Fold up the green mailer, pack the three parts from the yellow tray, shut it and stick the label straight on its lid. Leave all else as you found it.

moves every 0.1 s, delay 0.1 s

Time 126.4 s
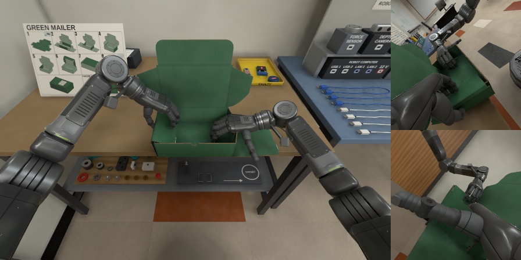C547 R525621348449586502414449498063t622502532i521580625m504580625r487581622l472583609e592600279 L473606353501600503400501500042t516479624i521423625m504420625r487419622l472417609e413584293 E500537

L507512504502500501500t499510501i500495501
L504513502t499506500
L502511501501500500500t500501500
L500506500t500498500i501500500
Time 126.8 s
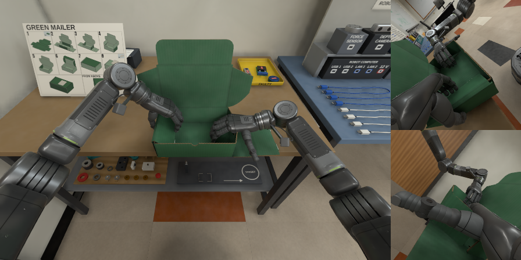C547 R525621348449586502414449498063t622502532i521580625m504580625r487581622l472583609e592600279 L475611355500600505400500500055t515489624i521418626m504420625r487419622l472417609e415585293 E500537

L499502500
Lt501496500i500501500m500501500r500504500l500504500
Lt501492500i500504500m500503500r500505500l500505500
hold
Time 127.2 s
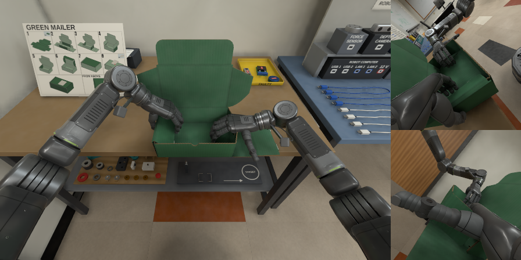C547 R525621348449586502414449498063t622502532i521580625m504580625r487581622l472583609e592600279 L475612355500600506400500500053t515487624i521418626m504420625r487421622l472419609e415586292 E500537

Lt500492499i500505499m500504499r500503500l500503500
Lt500495499m500502499r500503500l500503500
L501500499t500496500i500501500
Lt500498500
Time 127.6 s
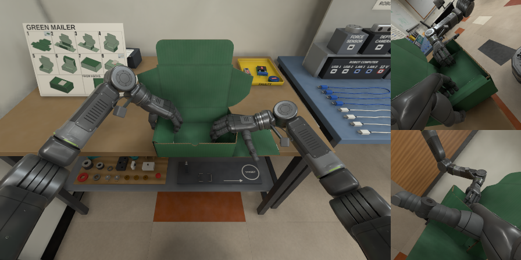C547 R525621348449586502414449498063t622502532i521580625m504580625r487581622l472583609e592600279 L475612355500600506400500500048t515485624i521422625m504423625r487426622l472424609e415586292 E500537

Lt500498500i500499500
Lt501498500m500499501
L500500500t501498500i500499500
Lt501495499i500501500m500501500
L497500500500500501500t501483497i500508499m500504499
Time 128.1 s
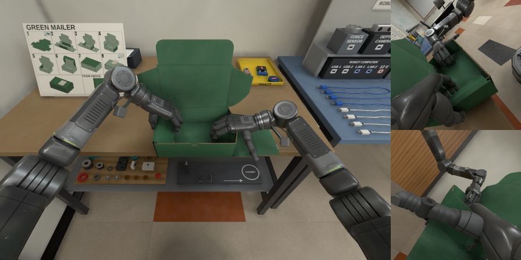C547 R525621348449586502414449498063t622502532i521580625m504580625r487581622l472583609e592600279 L475612355500600506400500500050t514486624i521421625m504422625r487426622l472424609e415587292 E500537

L494500500500500502500t502480497i500509499m500505499
L492500501500500503500t502479497i499510499m500507499r500502500l500502500
L493500501t502482496i499510498m500507499r500504500l500504500
L493500501500500502500t501483496i499511498m500507499r500505500l500505500
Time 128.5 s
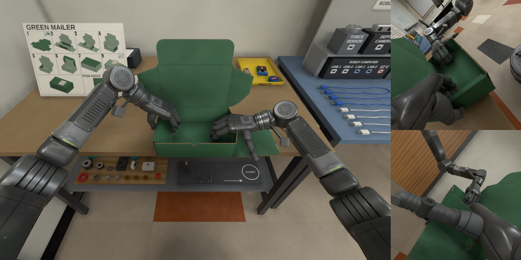C547 R525621348449586502414449498063t622502532i521580625m504580625r487581622l472583609e592600279 L473613355498600506400498500034t515476623i521427625m504427624r487427622l472425609e414586292 E500537

L493500501500500502500t501485496i500511498m500506499r500505500l500505500
Lt501486496i500511498m500505499r500505500l500504500
L498499500t501487496i500511497m500506499r500504500l500504500
Lt501486496i500513497m500507499r500504500l501504500
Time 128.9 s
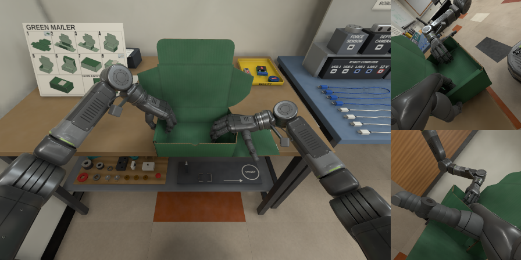C547 R525621348449586502414449498063t622502532i521580625m504580625r487581622l472583609e592600279 L470613355496600506400496500017t516466621i521434624m504433624r487432622l472430609e414585292 E500537

Lt501485495i500513497
L499500500t501483494i500514496m500507498r500504500l500503500
Lt501481493i499514495m500507498r500504500l500503500
Lt501480492i499514495m500507498l500503500
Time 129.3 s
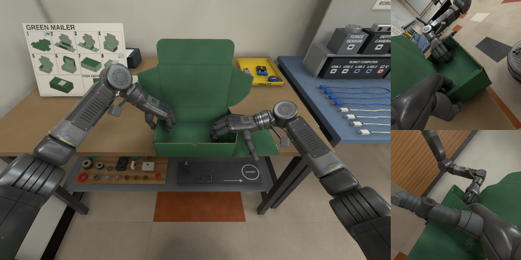C547 R525621348449586502414449498063t622502532i521580625m504580625r487581622l472583609e592600279 L470613355495600506400495500012t516464622i521437624m504437624r487436622l473435609e413585292 E500537

Lt501479492i499514495m500507498r500503500l500503500
L502499500500500500500m500505499r500502500
Lt502479491i500513496m500506498r500502500l500502500
Lt502477490i500514495m500507498r500503500l500502500
Lt502476488i500515494m501508497r500504499l500503500
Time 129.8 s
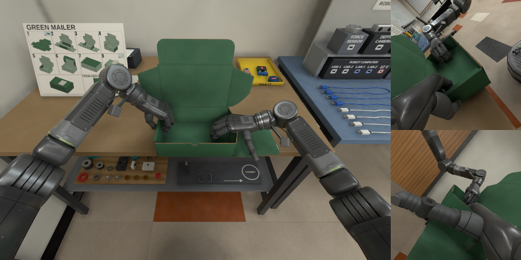C547 R525621348449586502414449498063t622502532i521580625m504580625r487581622l472583609e592600279 L470613355495600505400495500004t515461622i520442623m504441623r487440622l472439609e413585292 E500537

Lt502474488i499516494m501509497r501506498
Lt503472486i499517493m501509496r501507497l500502500
Lm500509496
Lt503471485m500509496r501505498
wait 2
Rl503501500 L501502500t501477490i499511496m500507497r500504498
R498509498 L501503500t500481492i499509497m500506497r500503499
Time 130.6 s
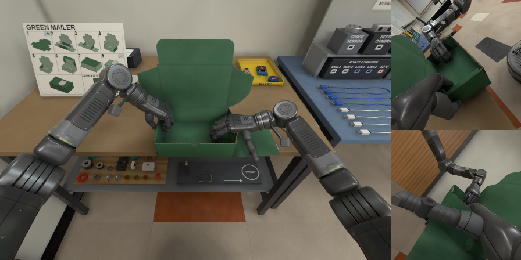C547 R525621348449586502414449498063t622502532i521580625m504580625r487581622l472583609e592600279 L470613355495600505400495500004t515462622i521443624m504443624r488442622l472442609e413585292 E500537

R498490498 L501503500t500484495i499508498m500506498
R498468498 Lt499487496i500507498m501505498r500502499
R494448497498500499500l503501499 Lt499488496i500506498m501504498
R488445492499500495500e506477512 Lt499489496i500505498
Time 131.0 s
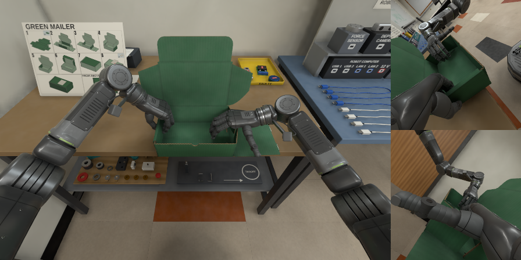C547 R524613347449586500414449499063t622502532i521580625m504580625r487581622l473584609e592599279 L470613355495600505400495500005t515463623i521443624m504443624r487443622l472442609e413585291 E500537

R472457484500500488500e502476515 Lt499490496m500504498
R458471477500500482500l503499500 Lt499491497i500504498r500501499
R449478473500501478500
R448481473500501478500 Lt499491497i500503499r500501500
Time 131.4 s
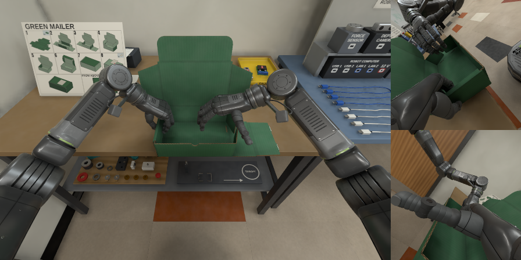C547 R512597340467594500406467499063t622502532i521580625m504580625r487581622l473584609e593589285 L470613355495600506400495500005t515463623i521443624m504443624r487442621l472442609e413585291 E500537

R446486478500501482500 Lr501500500
R444493485500500487500 Ll500501500
R444502494500500493500 Lt499492498i500504499r500501499
R448507501
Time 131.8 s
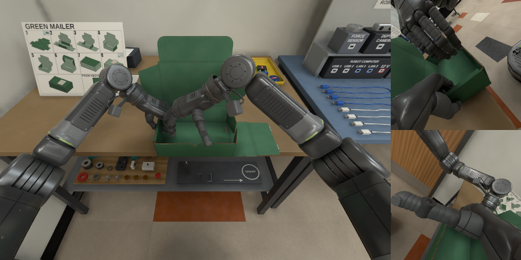C547 R491593333491600499400491500063t622502532i521580625m504580625r487581622l473583609e580579295 L470613355495600506400495500005t515463623i521443624m504443624r488442621l472443609e413585291 E500537

R466506502 Lr500501500
R487503501501500500500
hold
Lm500505498
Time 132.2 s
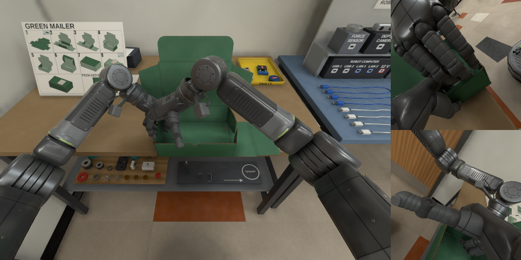C547 R479596334492600500400492500063t622502532i521580625m504580625r487581622l473583609e567578298 L470613355495600506400495500005t514463623i521443624m504443624r488442621l472443609e413585291 E500537

hold
hold
R501504500l500499500
R501510501
R501515501
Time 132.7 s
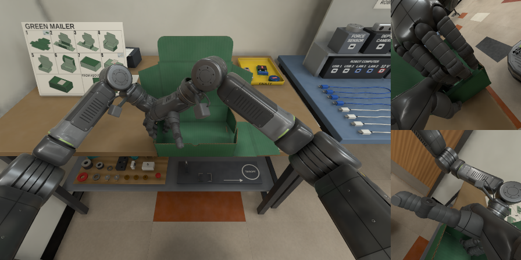C547 R479596334492600500400492500063t622502532i521580625m504580625r487581622l473583609e568578298 L470613355495600506400495500005t514463623i521443624m504443624r488442622l472443609e413585291 E500537

R501515500l500501500
R502514500i500501500m499501502l500501500
R502514500499501498500 Lt501491497m501506497
Ri500502501m498500503
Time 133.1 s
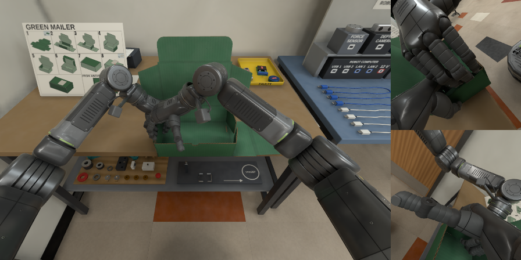C547 R479598335489599501401489500063t622502532i521580625m504580624r487581622l473583609e568581298 L470613355495600506400495500005t514463623i521443624m504443624r488442622l472443609e413586292 E500537

Rm498499503
Rm498498503
Rm498499503 L500502499t501493498i500503499m500505498
Ri500499500 L500504499
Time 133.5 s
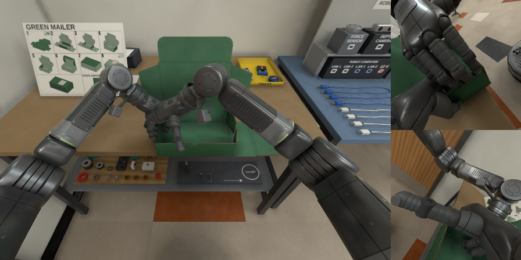C547 R478598335488599501401488500063t622502532i521582626m504578624r487581622l473583609e568581298 L470613355495600506400495500005t514463623i521443624m504443624r488442622l472443609e413586292 E500537

Rm499501503 L500506499t501494498m500504498
Rm499503503 L500508499i500502500m500504499
Ri500499499m500504503
Rm500505503 L499505500
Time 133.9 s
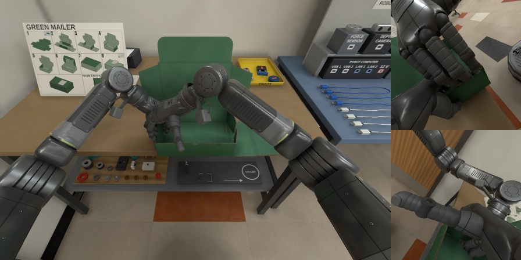C547 R478599335488599501401488500063t622502532i521581626m504578624r487581622l473583609e568581298 L470614355495600506400495500006t514464623i521443625m504443624r488442621l472443609e413586292 E500537

Rm501506503 Lm501503499
hold
Rm500505503
Rm499504503 Lt501495499m500502499
Ri500499501m498503503 Lt500498500i500501500m500501500
Rm497502503 Lt500501500i500499500m500499500r500499500l500499500
Ri500498501m497501503 Lt500501500i500498500r500498500l500498500
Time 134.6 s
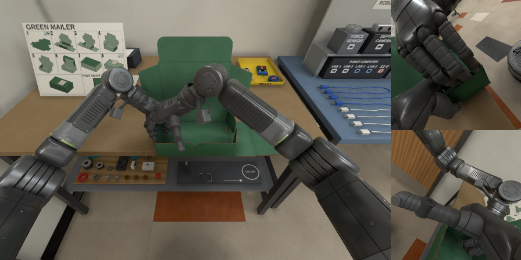C547 R479599335488599501401488501064t622502532i521581626m504580624r487581622l473583609e568581298 L470615355495600506400495500007t514464624i521443625m504443624r488442621l472443609e413586292 E500537

Rm497500503 Lt500502500i500498500m500498500r500497500l500497500
Ri501498500m497500503 Lt500503500i500497500m500497500r500497500l500497500
Ri501499499m498500503 Lt500506500i500494500m500493500r500493500l500493500
Ri501501498 Lt501509500i500490500m500490501r500490500l500491500
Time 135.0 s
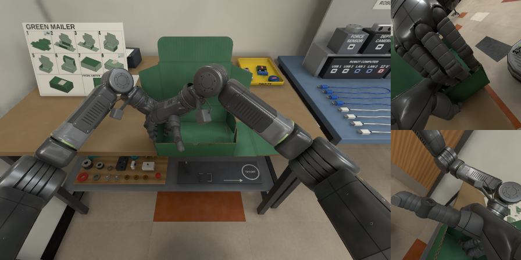C547 R478599335488599501401488500062t622502532i521579626m503578624r487581622l473583609e568581298 L470615355495600506400495500011t514466624i521440625m504441624r488440621l472440609e414587291 E500537

Ri500503498m500502503 Ll500490500
Ri500502499m501503503 Ll500492500
Ri499501501m502504503 Lt500503500
Ri500499501m502505503
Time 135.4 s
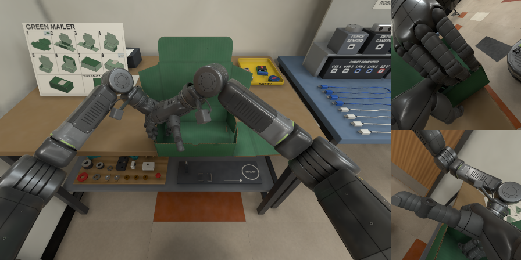C547 R478599335488599501401488500063t622502532i522581624m504578624r487581622l473583609e568581298 L470615355495600505400495500029t515475624i521431625m504431625r488430621l472429609e414587291 E500537

Lm500499500
R503514499i500499500m500504503
R502515499m498502503
R503517499m496501503
R503518499i499498501m496499503
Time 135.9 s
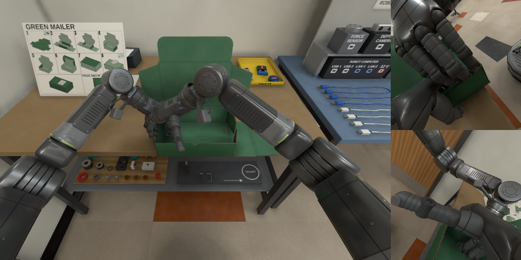C547 R479599335488599501401488501064t622502532i521581625m505579623r487581622l473583609e568581298 L470615355495600506400495500031t515476624i521430625m504430625r488430621l472428609e413587291 E500537

Rm496498503
Rm497497503
Ri501499501m499497503
Ri502500500m500497503
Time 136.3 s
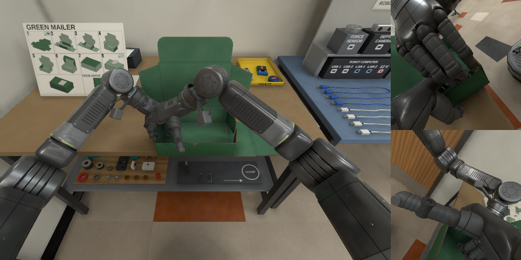C547 R478599335487599501401487500062t622502532i520580626m503578623r487581622l473583609e568582298 L470615355495600506400495500031t515476624i521430625m504430625r488430621l472428609e413587292 E500537

Ri503502500m502498503
R504513501i504503499m503500503
R504506499i504504499m503500503e500493502
R503498498i502504499m502501503
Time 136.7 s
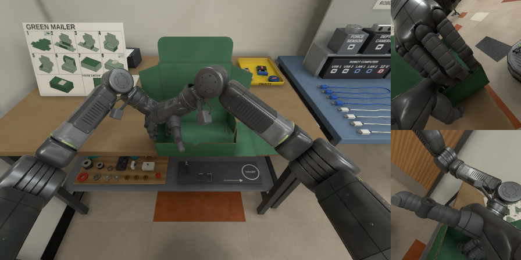C547 R479599335487599501401487501062t622502532i522580626m504578623r487581622l473583609e568582298 L470616355495600505400495500031t515476624i521430625m504430625r488430621l472428609e414587291 E500537

R503490496i499501500m501502503
R502488496i497499500m499504502
Ri497497500m498503500
Ri498498501m498501499
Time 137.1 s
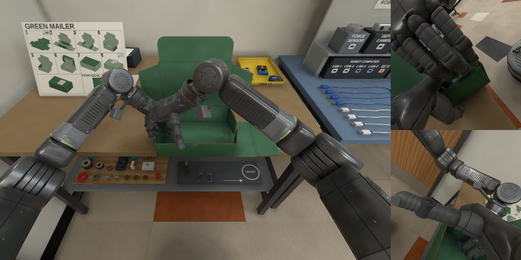C547 R479596334491600500400491501065t622502532i523582625m506580627r487581622l473583609e569578298 L470616355495600505400495500031t515476624i521430625m504430625r488430621l472428609e413586290 E500537

Rm499499498
hold
R500499499
hold
Re496506499
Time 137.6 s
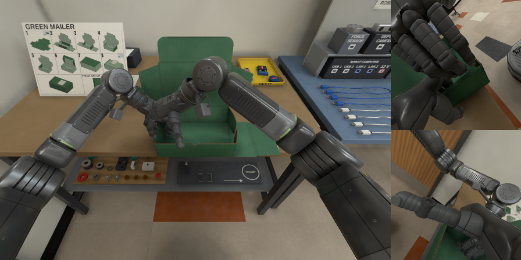C547 R480595334492600500400492501064t622502532i521581626m504581625r487581622l473583609e568578298 L470616355495600505400495500031t515476624i521430625m504430625r488430621l472428609e413586290 E500537

Re489515497
Re483522494
Re479524493
Re478522492
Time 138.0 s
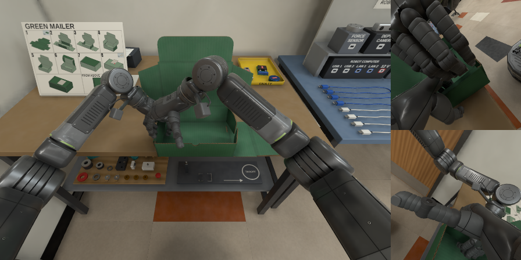C547 R479595333491600500400491501064t622502532i521581626m504581625r487581622l473583609e565582297 L470615354495600505400495500031t515476624i521430625m504430625r488430621l472428609e413586290 E500537

R503499498e481519493 Lt500503500i500496500m500497500r500496500l500497500
R522492497e511504497 Lt500509500i500491500m500491500r500491500l500491500
R545486495500501500500e546489500 L501498499t501514500i500486500m500486500r500487500l501488500
R561487496500503500500e561487496 L502483499t501513500i499488500m500488500r500488500l500488500
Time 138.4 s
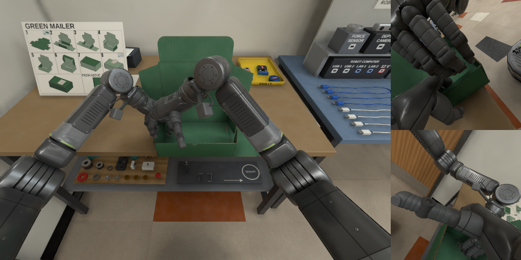C547 R480595333491600500400491501064t622502532i521581626m504581625r487581622l473583609e561589295 L470615354495600505400495500034t514478624i522429625m504429625r488428621l472426609e414586290 E500537

R564494496500505500500 L502467498
R563500498500506500500 L500456499
R563503499499507500500 L498456498i500499500
R563504500499508500500 L492464490498500497500
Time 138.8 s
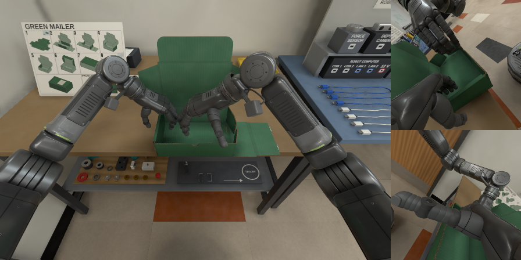C547 R507591332491600501401491507064t622502532i521581626m504581625r487581622l473583609e583587290 L470605354495600506400495500061t515492624i521415625m504415625r488414622l472412609e413582292 E500537

R564504500500508500500 L484476480497500493500
R563504500500507499500 L477493475496500491500
R562504499500507500500 L477506475496501491500e473515478
R561508495500508502500 L484512483497501493500
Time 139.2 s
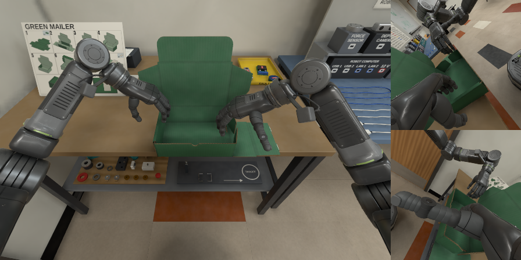C547 R532593332491600502402491518064t622502532i521581626m504581625r487581622l473583609e601589279 L465595348503600503400503500062t515492624i521415625m504415625r488414622l472412609e407581290 E500537

R560513489501509505500e535511455 L494511492
R557519481503510509500e534516442 L500509498
R554525475504511513500 L501509499
R543527473505511513500 L500511499m499498501
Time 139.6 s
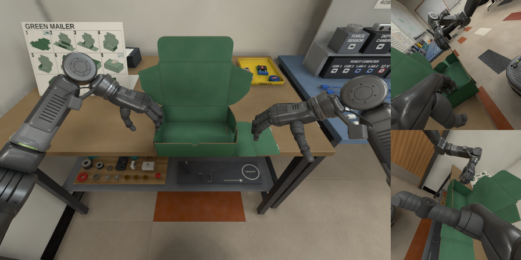C547 R557598328484599506406483530064t622502532i521581626m504581625r487581622l473583609e616593260 L461599344510600500400510501062t515492624i521415625m504416624r488414622l472412609e402585285 E500537

R533529474505512512500 L499513500
R520530476505514511500e500523435 L498514500t500500501m500497503
R506534476505518509500e486532434 L498514500
R494538475506522508500e474536431 Lm500497504
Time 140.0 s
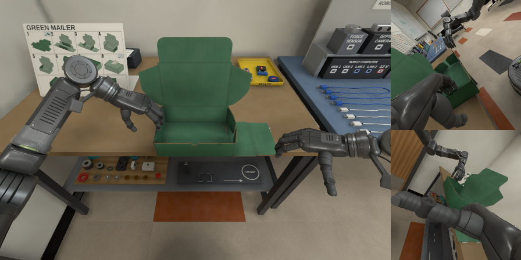C547 R570610319469593518417464543064t622502532i521581626m504581625r487581622l473583609e622600233 L461600345512599501401512501062t515492624i521414625m504416623r488414622l472412609e402586286 E500537

R487540474506524508500 Lm499496505
R486540474507525508500
R486540475507525508500
R487535478506522507500 Lm499495505
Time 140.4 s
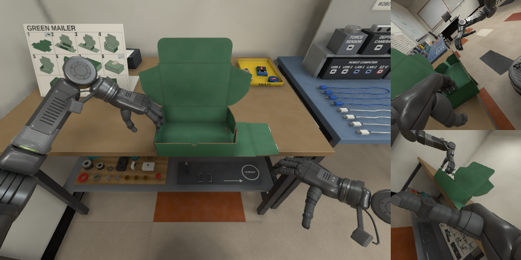C547 R567626309467587538440450563064t622502532i521581626m504581625r487581622l473583609e608614204 L461599345513599502401513501062t515492625i521414625m504416624r488414622l472412609e402586286 E500537

R492521488503513504500
R497507497
Lm500495504
Lm500495503
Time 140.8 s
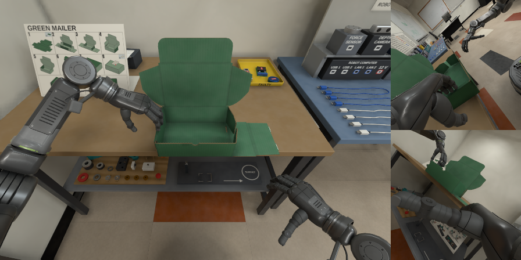C547 R564634304470582549457443570064t622502532i521581626m504581625r487581622l473583609e593619189 L461599345513599502401513501062t515492625i521414625m503415625r488414622l472412609e402586286 E500537

Lm500494503
hold
hold
R499500503 Lm499494503
Lm499493503
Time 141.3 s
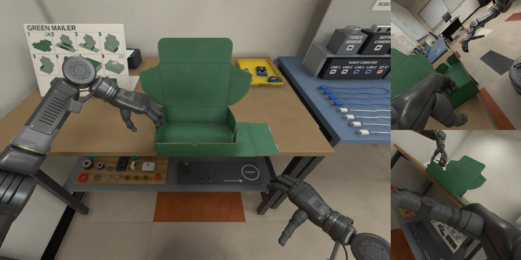C547 R564635304470582549457443570064t622502532i521581626m504581625r487581622l473583609e593618189 L461599345513599502401513501062t515492625i521414625m504415625r488414622l472412609e402586286 E500537

hold
hold
L505499501499500505500
L511485502500500505500
